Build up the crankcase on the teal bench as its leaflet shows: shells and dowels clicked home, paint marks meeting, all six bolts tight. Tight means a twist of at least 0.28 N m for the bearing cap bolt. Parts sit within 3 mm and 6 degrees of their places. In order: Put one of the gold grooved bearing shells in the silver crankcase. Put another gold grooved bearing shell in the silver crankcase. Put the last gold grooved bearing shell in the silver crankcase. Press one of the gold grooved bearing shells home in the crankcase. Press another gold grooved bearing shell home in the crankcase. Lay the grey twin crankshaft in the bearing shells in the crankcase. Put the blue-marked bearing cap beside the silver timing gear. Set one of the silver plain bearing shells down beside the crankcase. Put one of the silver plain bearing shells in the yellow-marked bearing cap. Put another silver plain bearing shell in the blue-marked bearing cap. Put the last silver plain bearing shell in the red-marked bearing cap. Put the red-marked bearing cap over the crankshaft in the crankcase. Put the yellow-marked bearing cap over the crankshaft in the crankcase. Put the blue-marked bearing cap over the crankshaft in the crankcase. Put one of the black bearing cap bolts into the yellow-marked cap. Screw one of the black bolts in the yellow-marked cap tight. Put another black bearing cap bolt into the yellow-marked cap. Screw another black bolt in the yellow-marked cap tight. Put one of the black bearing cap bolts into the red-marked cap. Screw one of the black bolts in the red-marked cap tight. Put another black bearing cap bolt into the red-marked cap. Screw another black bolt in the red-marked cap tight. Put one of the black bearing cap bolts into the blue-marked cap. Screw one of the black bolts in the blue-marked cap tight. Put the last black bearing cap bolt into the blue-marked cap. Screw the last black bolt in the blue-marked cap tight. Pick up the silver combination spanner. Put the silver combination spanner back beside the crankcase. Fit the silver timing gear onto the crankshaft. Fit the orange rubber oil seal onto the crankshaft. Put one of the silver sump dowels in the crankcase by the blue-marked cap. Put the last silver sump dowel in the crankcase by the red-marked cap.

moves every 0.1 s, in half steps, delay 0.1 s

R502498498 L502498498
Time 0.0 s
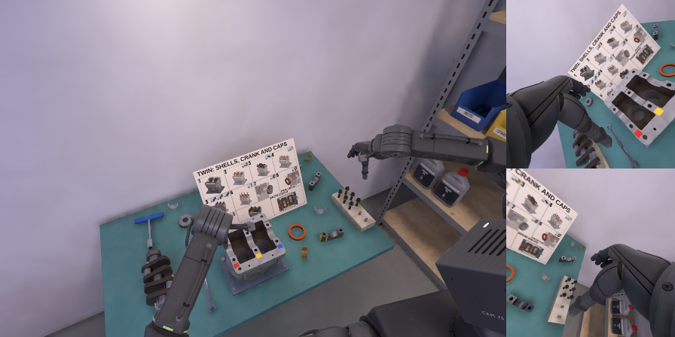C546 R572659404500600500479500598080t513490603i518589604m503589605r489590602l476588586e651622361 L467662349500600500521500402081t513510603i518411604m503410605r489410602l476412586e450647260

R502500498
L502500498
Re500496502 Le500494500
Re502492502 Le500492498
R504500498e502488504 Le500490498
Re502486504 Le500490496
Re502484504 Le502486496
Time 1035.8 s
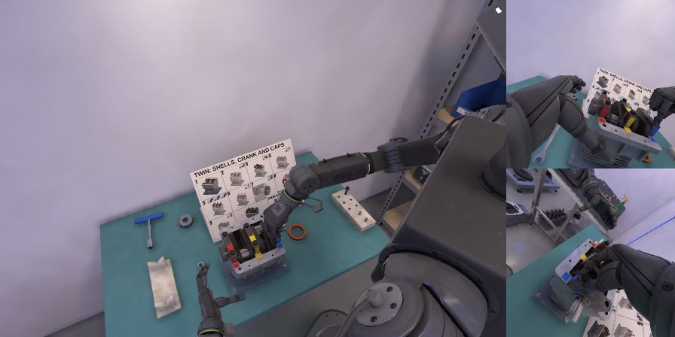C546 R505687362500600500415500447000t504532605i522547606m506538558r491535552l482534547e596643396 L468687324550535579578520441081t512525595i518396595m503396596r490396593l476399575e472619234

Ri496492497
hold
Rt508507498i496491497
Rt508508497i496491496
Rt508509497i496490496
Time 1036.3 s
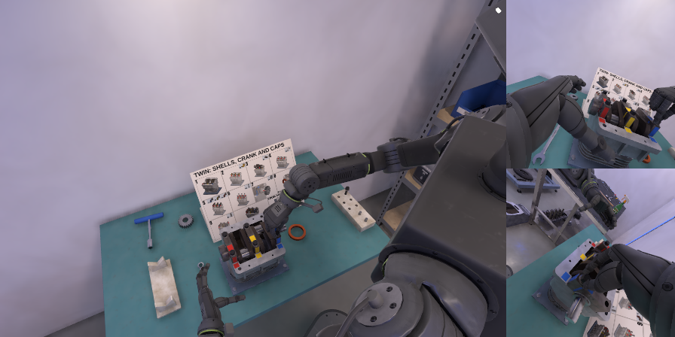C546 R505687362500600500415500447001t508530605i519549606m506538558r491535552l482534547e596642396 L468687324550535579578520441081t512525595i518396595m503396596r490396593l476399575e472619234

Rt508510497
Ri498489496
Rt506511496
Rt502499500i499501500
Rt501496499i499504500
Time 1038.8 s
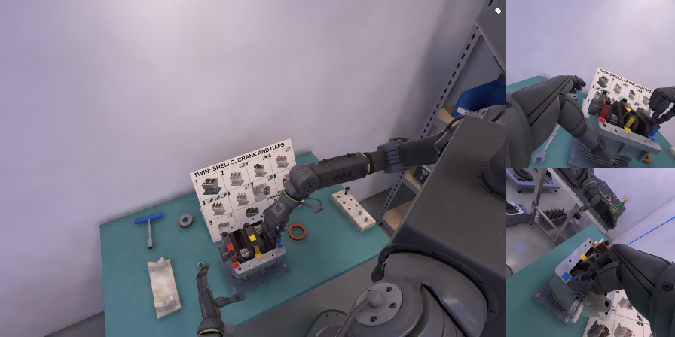C546 R505687362500600500415500447004t513527605i513551606m506538558r491535552l482534547e596643396 L468687324550535579578520441081t512525595i518396595m503396596r490396593l476399575e472619234

Rt499497499i501503499
Rt494499500i506501500
Rt490502500i509498500
Rt490505500i510495500
Rt494506499i505494499
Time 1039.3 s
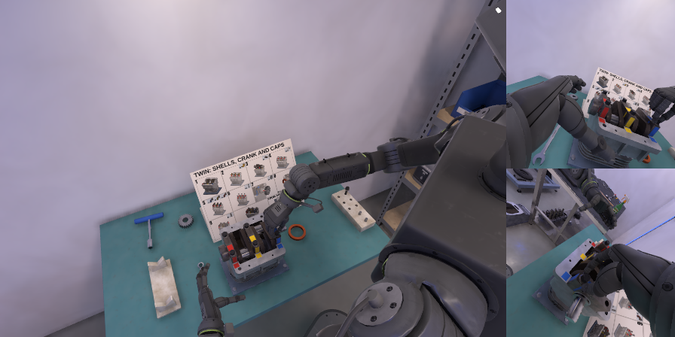C546 R505687362500600500415500447007t506525605i520552606m506538558r491535552l482534547e596642396 L468687324550535579578520441081t512525595i518396595m503396596r490396593l476399575e472619234

Rt501508499i499492498
Rt507510499i495490498
Rt509510499i495489497
Rt509506500i496492498
Rt509506499i496492497
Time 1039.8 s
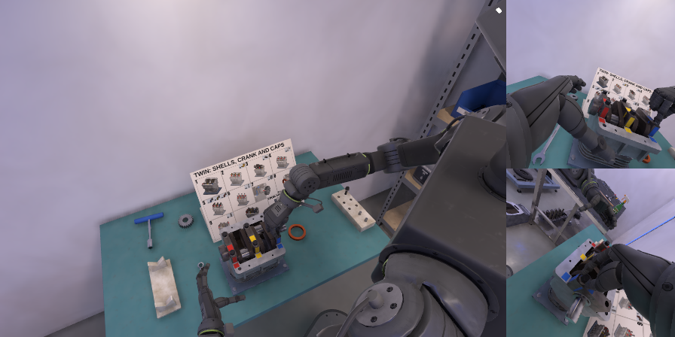C546 R505687362500600500415500447000t505532605i522547606m506538558r491535552l482534547e596643396 L468687324550535579578520441081t512525595i518396595m503396596r490396593l476399575e472618234

hold
Rt508507497i496491496
Rt508508497i496491496
Rt508509497i496490496
Rt508510497
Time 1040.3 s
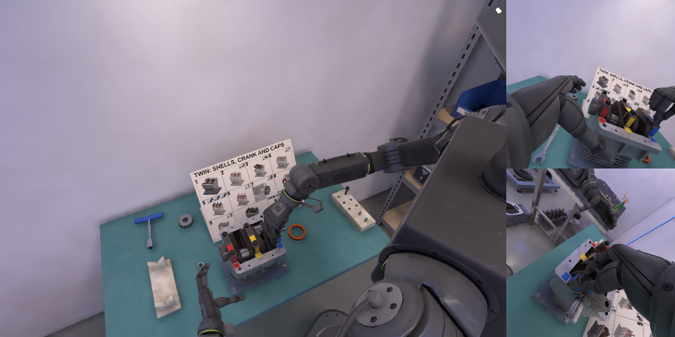C546 R505687362500600500415500447002t509529605i517549606m506538558r491535552l482534547e596642396 L468687324550535579578520441081t512525595i518396595m503396596r490396593l476399575e472619234

hold
hold
Rt502498500i498501500
Rt502495499i498504499
Rt501496499i499504499
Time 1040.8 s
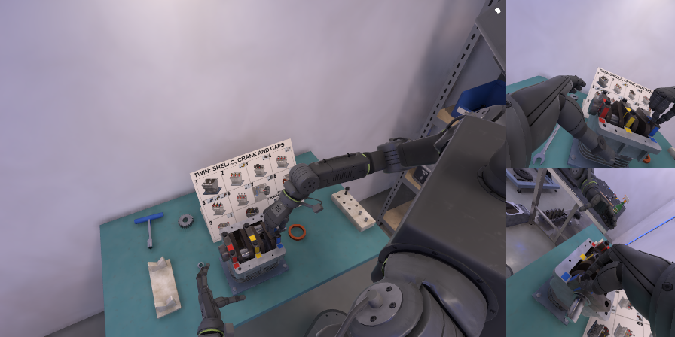C546 R505687362500600500415500447005t513527605i513551606m506538558r491535552l482534547e596642396 L468687324550535579578520441081t512525595i518396595m503396596r490396593l476399575e472619234

Rt496498500i504502500
Rt491501500i508499500
R502500500t489504500i510496500
Rt492506500i507494500
Rt499507500i502493500
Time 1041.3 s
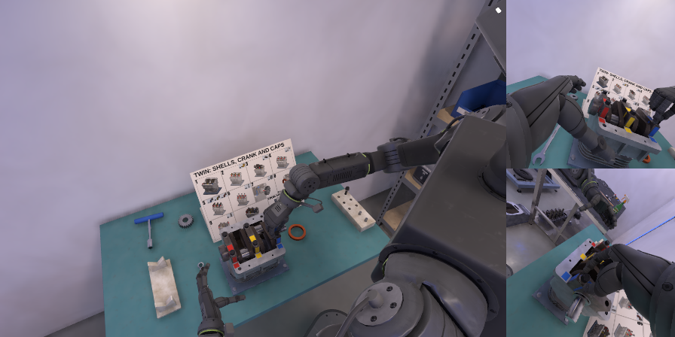C546 R506687362500600500415500447007t506525605i521552606m506538558r491535552l482534547e596643396 L468687324550535579578520441081t512525595i518396595m503396596r490396593l476399575e472618234

Rt505509499i496491498
Rt508510498i494489496
Rt509506499i496492497
Ri497492497
Ri497492497
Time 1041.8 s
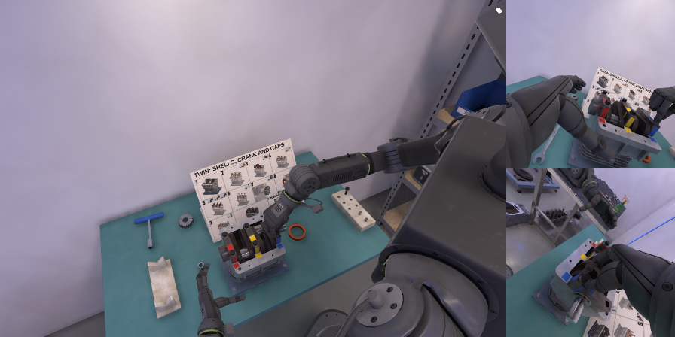C546 R505687362500600500415500447000t506531605i521547606m506538558r491535552l482534547e596643396 L468687324550535579578520441081t512525595i518396595m503396596r490396593l476399575e472619234

Rt508507498i496492497
Rt508508497i495491496
Rt508509497
Rt508509497i497490496
hold
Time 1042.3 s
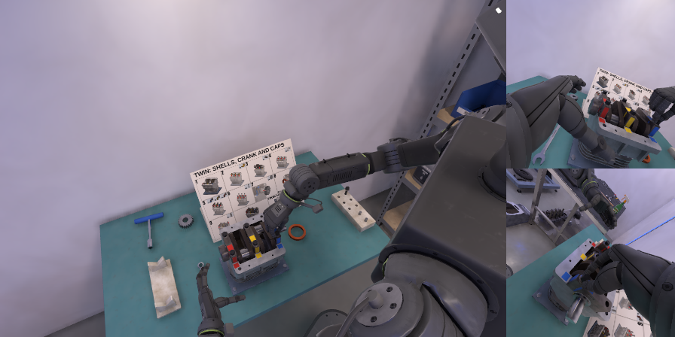C546 R505687362500600500415500447002t510529605i516550606m506538558r491535552l482534547e596643396 L468687324550535579578520441081t512525595i518396595m503396596r490396593l476399575e472619234

Rt506511496
Rt502500500i499500500
R504498500t502496500i499503500
Rt501496500i499504500
Rt498497499i502503499
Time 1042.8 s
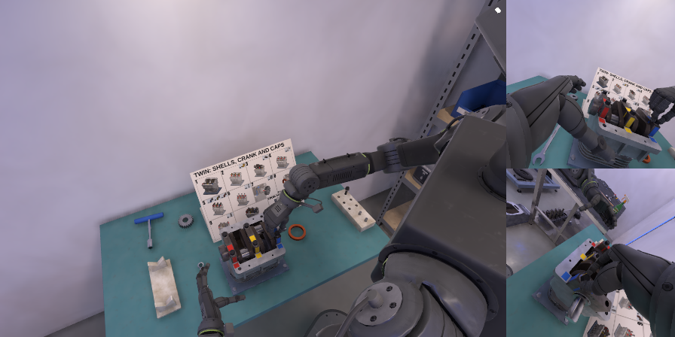C546 R505687362500600500415500447006t514526605i513552606m506538558r491535552l482534547e596643396 L468687324550535579578520441081t512525595i518396595m503396596r490396593l476399575e472618234

Rt493500500i506500500
Rt490503500i510497500
Rt490505500i509495500
Rt496506499i504494499
Rt502508499i498492498
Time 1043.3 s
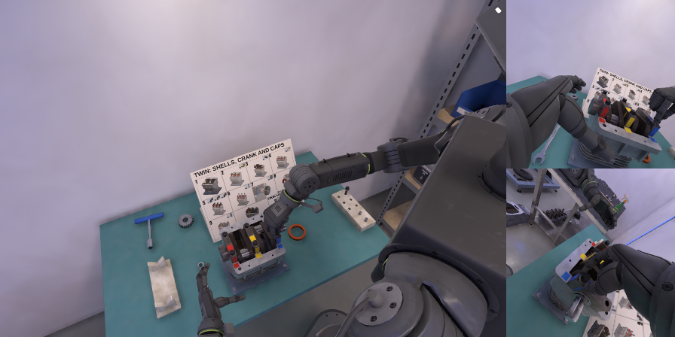C546 R505687362500600500415500447004t503527605i524550606m506538558r491535552l482534547e596643396 L468687324550535579578520441081t512525595i518396595m503396596r490396593l476399575e472619234

Rt508510499i495489498
Rt509507500i495491498
hold
Rt508506499
Rt508507498i496492496
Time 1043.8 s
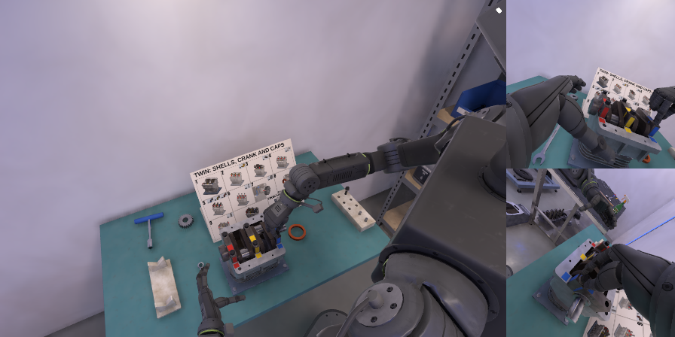C546 R505687362500600500415500447000t506531605i521547606m506538558r491535552l482534547e596642396 L468687324550535579578520441081t512525595i518396595m503396596r490396593l476399575e472619234

Rt508508497i496491496
Rt509508497i496491496
Rt508509497i497490496
Ri497489496
hold
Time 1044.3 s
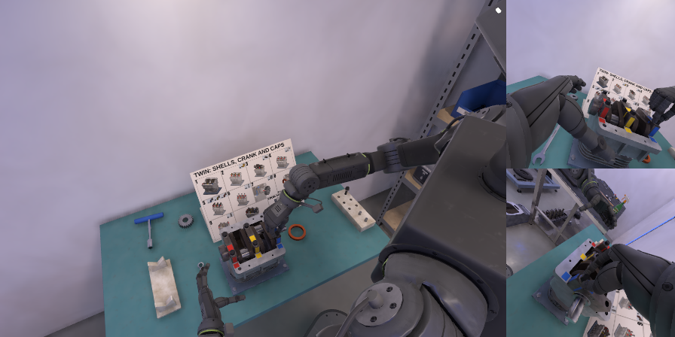C546 R505687362500600500415500447002t511529605i516550606m506538558r491535552l482534547e596643396 L468687324550535579578520441081t512525595i518396595m503396596r490396593l476399575e472619234

Rt503500500i498499500
Rt502498500i500502500
Rt502496499i500504499
Rt500497499i501503499
Rt494498500i504501500
